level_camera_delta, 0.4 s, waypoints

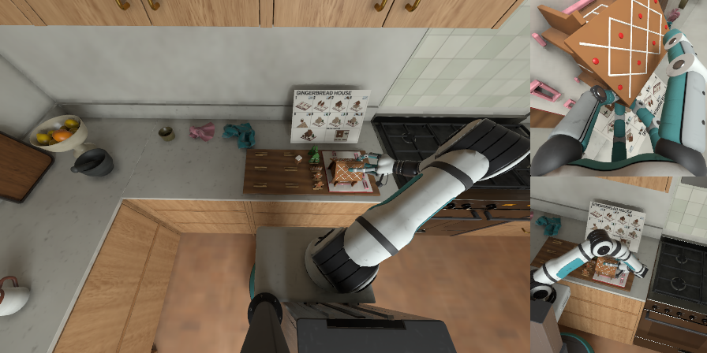R 472 724 518, -67 51 54, 4 -70 72, 6, tips 0 -4 144, 91 -30 143, 7 12 144, -7 13 144, -29 -9 147. Camera 851, 0 86 51, 100 0 0

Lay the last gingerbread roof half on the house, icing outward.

R500502501500500500521t500487498i500500500m506508499r494508499l500500500
